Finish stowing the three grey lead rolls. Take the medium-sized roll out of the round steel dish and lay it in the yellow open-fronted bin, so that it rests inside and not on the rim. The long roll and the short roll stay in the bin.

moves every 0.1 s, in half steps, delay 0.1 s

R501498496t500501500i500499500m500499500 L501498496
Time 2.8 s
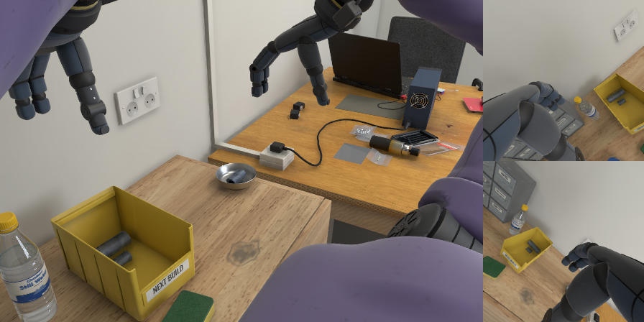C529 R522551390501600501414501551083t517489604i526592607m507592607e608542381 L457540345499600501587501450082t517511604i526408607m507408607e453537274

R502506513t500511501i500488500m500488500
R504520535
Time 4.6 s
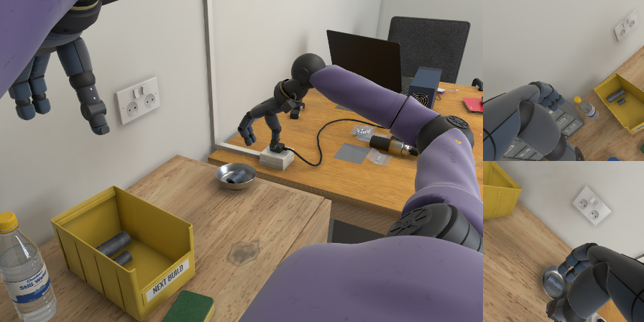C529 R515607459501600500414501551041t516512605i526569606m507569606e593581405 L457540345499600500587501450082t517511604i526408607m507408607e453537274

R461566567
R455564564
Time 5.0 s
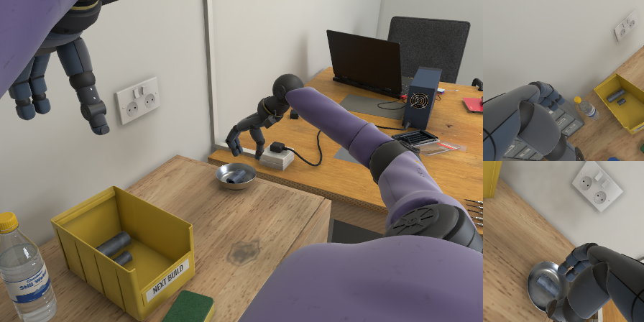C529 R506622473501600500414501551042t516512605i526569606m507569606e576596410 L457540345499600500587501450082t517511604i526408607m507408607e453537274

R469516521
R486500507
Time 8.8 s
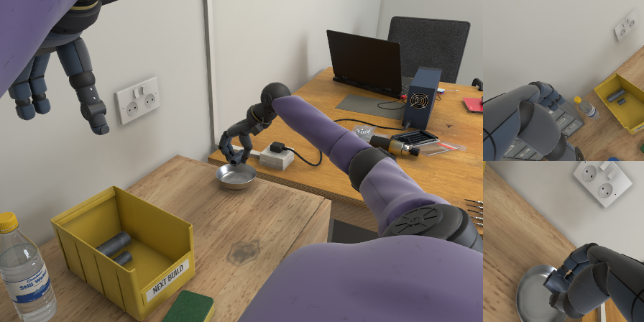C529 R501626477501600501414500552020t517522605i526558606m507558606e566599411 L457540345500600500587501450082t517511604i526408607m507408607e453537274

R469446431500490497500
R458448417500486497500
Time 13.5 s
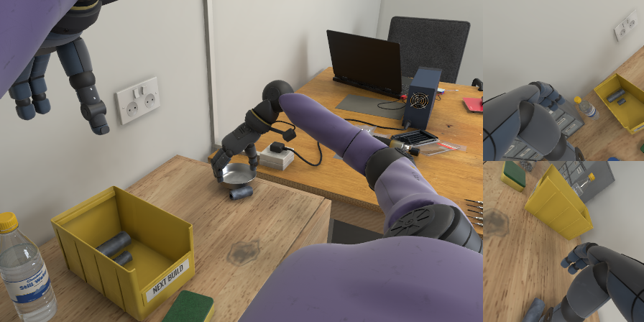C529 R501623455491598520409500459075t516495605i526586606m507586606e574599410 L457540345499600500587501450082t517511604i526408607m507408607e453537274

R514516515
R506502502
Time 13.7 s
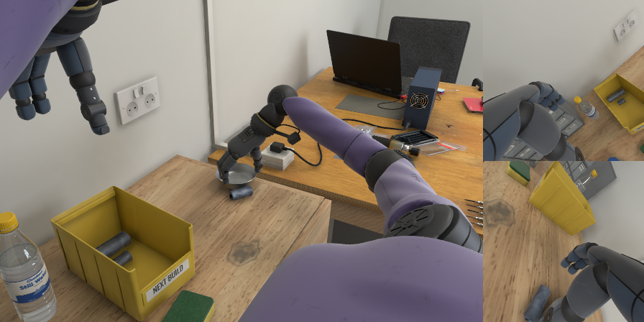C529 R504627458491598520409500459075t516495605i526586606m507586606e574600410 L457540345499600500587501450082t517511604i526408607m507408607e453537274

hold
R501496496500498500500
hold
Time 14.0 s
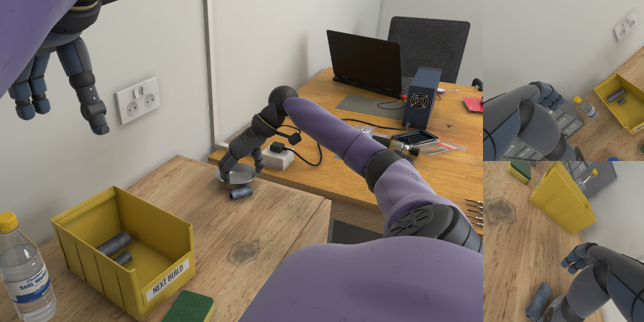C529 R504627458491598520409501459075t516495605i526586606m507586606e574600409 L457540345499600500587501450082t517511604i526408607m507408607e453537274

hold
hold
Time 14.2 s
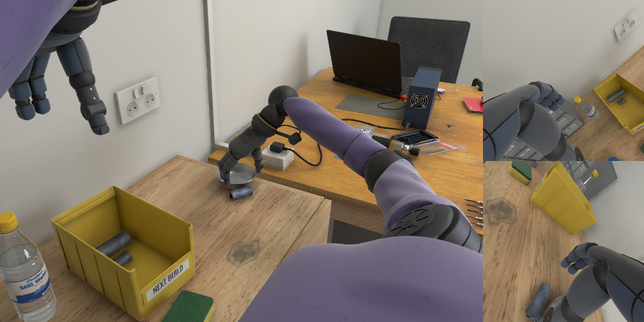C529 R504627458491598520409500458075t516495605i526586606m507586606e574600410 L457540345499600500587501450082t517511604i526408607m507408607e453537274

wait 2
R500494497
hold
R501496496
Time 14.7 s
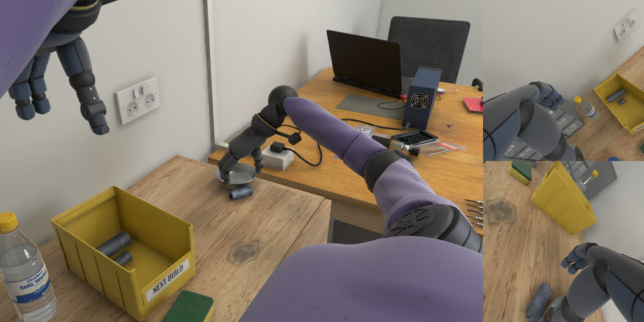C529 R504627458491598520409500458075t516495605i526586606m507586606e574600410 L457540345499600500587501450082t517511604i526408607m507408607e453537274

hold
hold
R503522505
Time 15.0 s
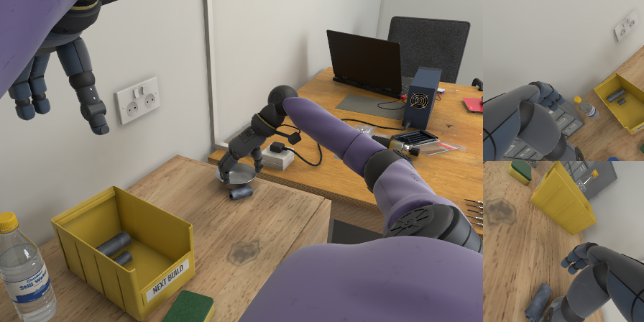C529 R504627458491598520409500458075t516495605i526586606m507586606e574600410 L457540345499600500587501450082t517511604i526408607m507408607e453537274

R505548512
R504560514
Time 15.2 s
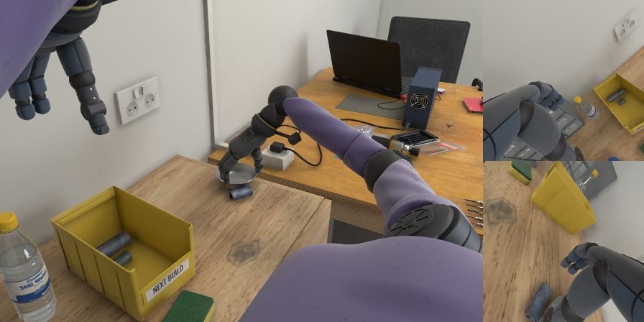C529 R504628459491598520409500458075t516495605i526586606m507586606e573600409 L457540345499600500587501450082t517511604i526408607m507408607e453537274

R501556511503502500500
R499544507
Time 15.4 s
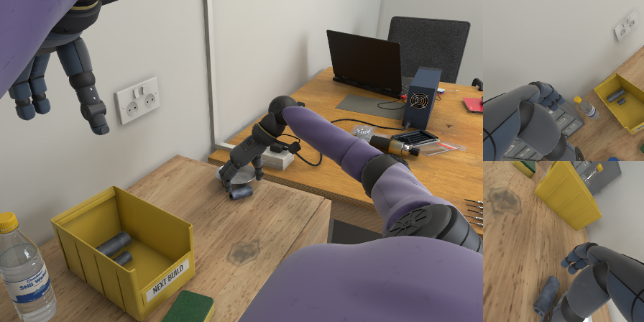C529 R504635461491598520409500458075t516495605i526586606m507586606e572603409 L457540345499600500587501450082t517511604i526408607m507408607e453537274

R500530503
R500512500
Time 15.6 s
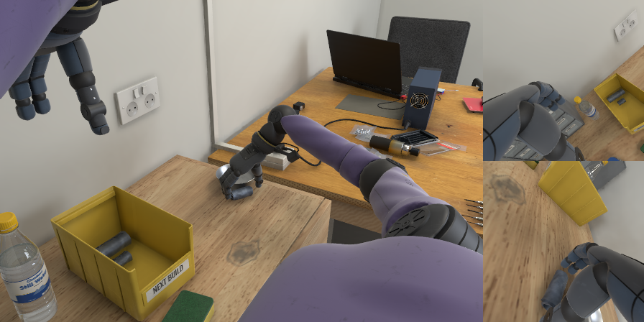C529 R504641462492598520409501458075t516495605i526586606m507586606e571605409 L457540345499600500587501450082t517511604i526408607m507408607e453537274

R500502497
hold
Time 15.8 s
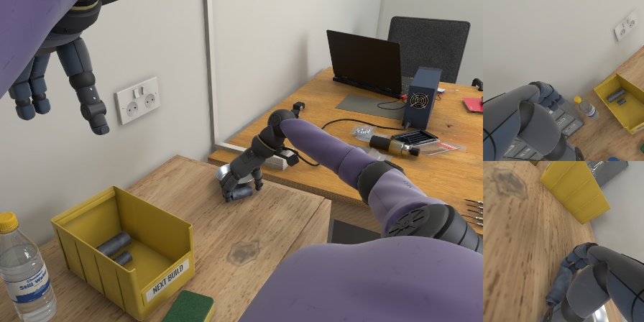C529 R504643462492597521409501459075t516495605i526586606m507586606e571605409 L457540345499600500587501450082t517511604i526408607m507408607e453537274

hold
R500496497t500512500i500488500m500488500
R498498496
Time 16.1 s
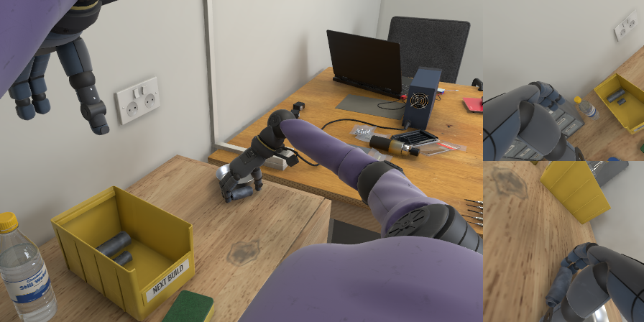C529 R504643463492597521409501459074t516495606i526585606m507585606e571606409 L457540345499600500587501450082t517511604i526408607m507408607e453537274

R498498496t500511500i500488500m500488500
R498498496t500511500i500488500m500501500
